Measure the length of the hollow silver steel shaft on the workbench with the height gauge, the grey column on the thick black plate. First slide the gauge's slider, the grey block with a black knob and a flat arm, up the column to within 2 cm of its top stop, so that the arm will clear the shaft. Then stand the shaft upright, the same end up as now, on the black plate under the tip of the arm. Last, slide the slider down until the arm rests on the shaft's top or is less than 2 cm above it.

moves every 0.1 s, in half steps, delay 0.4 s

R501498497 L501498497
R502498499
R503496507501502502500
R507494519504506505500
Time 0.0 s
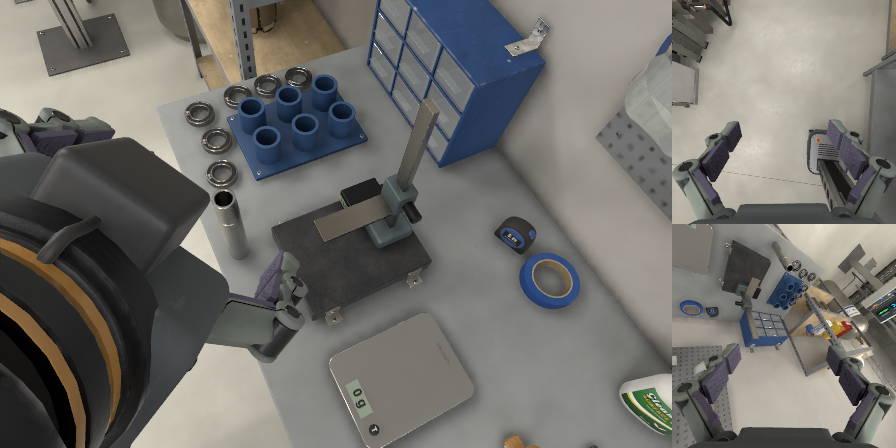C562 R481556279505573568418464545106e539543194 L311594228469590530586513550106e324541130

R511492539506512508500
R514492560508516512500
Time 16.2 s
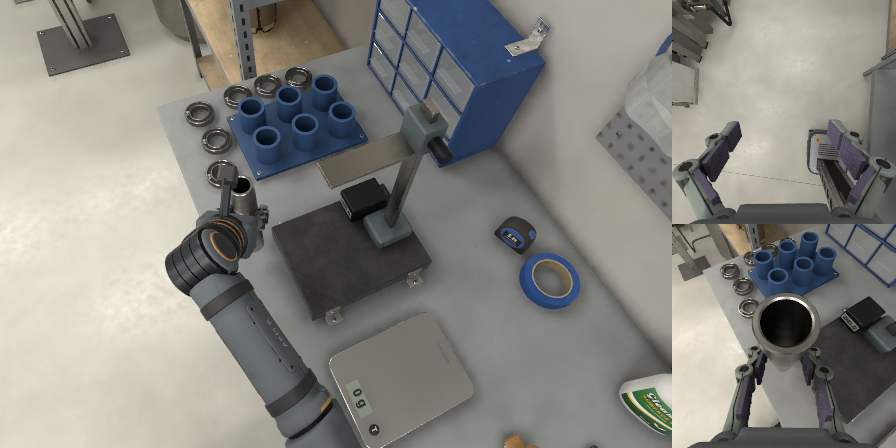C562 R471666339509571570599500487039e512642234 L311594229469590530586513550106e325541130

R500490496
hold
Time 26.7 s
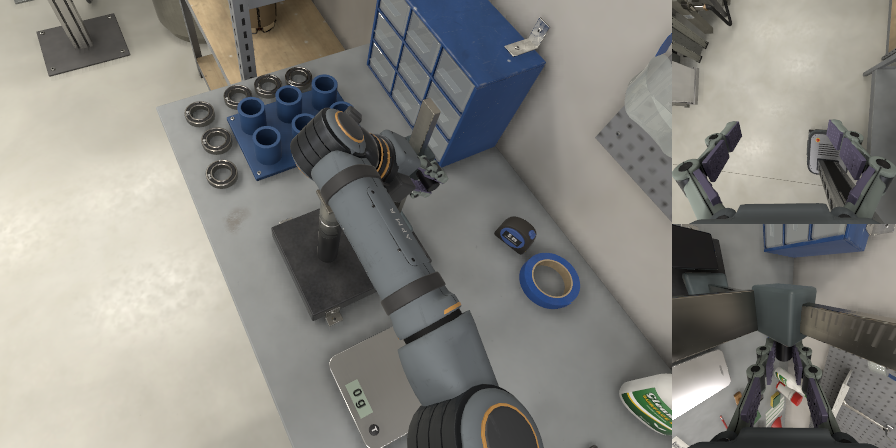C562 R541639339569568526561427530021e534607249 L311594228469590530586513550106e325541130

R498496495
R489484490
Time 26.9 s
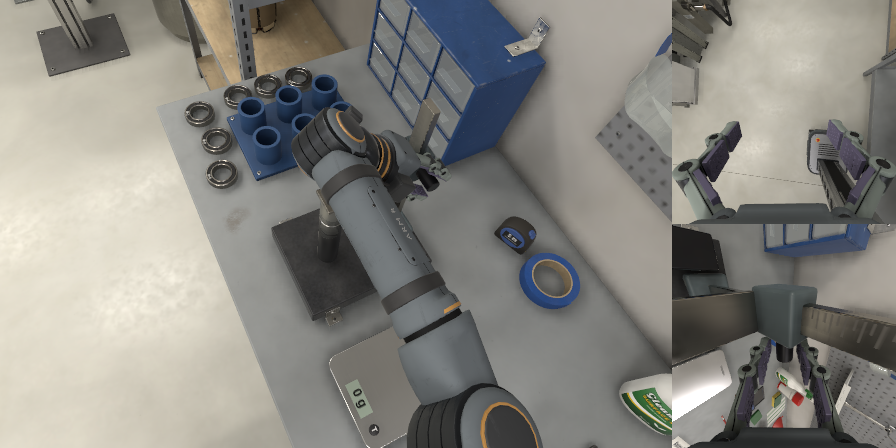C562 R541639339568568526562427529041e534607249 L311594228469590530586513550106e325541130

R475470485503500501520
R452452478506498499500
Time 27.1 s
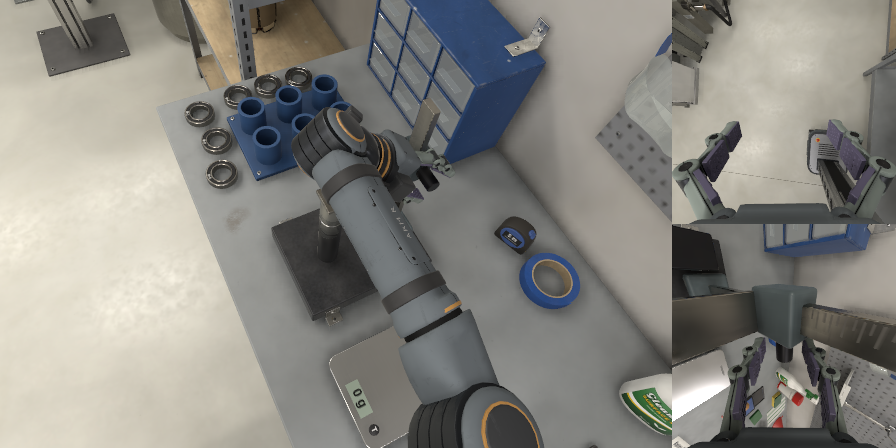C562 R541639339568568526561427529050e534607249 L311594228469590530586513550106e325541130

R432442476511494499540
R423444476513492500500
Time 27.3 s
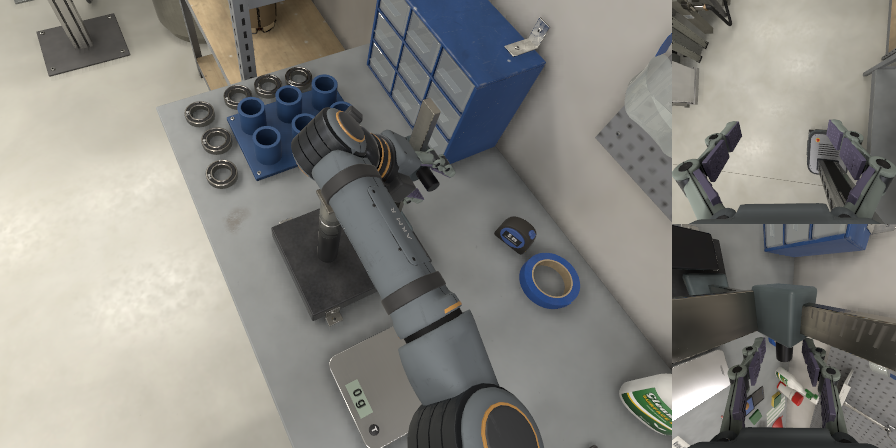C562 R541639339568568526561427530050e534607249 L311594228469590530586513550106e324541130

R426452479512490503500
R445464481
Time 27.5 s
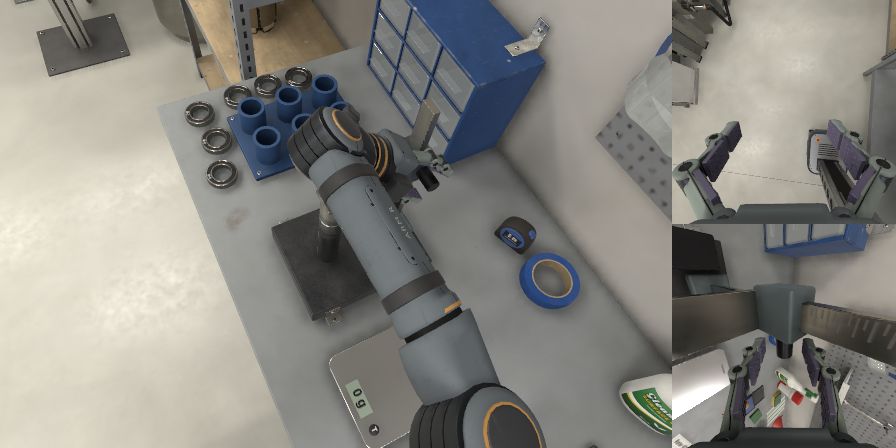C562 R539638338568568526562427529050e534606249 L311594228469590530586513550106e325541130

R462474484503494503500
R482486489
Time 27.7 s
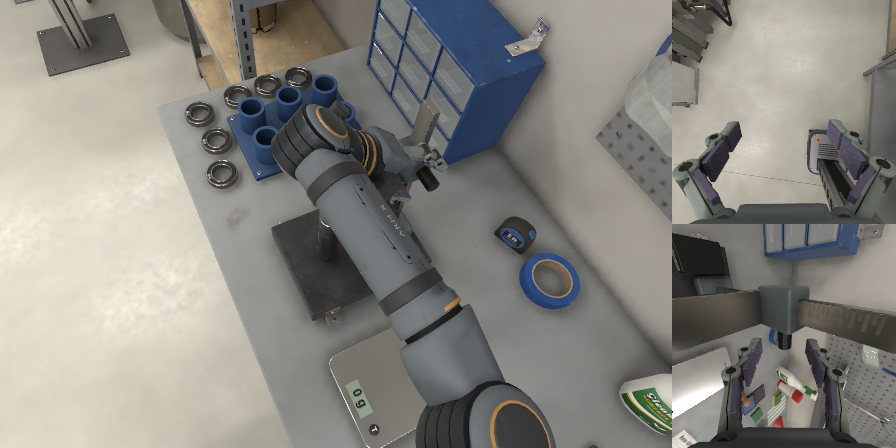C562 R534633337568567529561426528065e535604249 L311594228469590530586513550106e325541130

hold
hold
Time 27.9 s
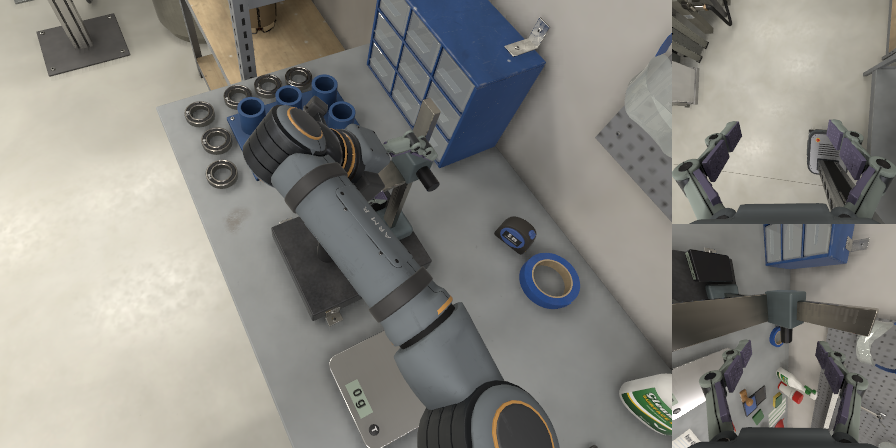C562 R527629335567566534560425527090e535603249 L311594228469590530586513550106e325541130

hold
hold
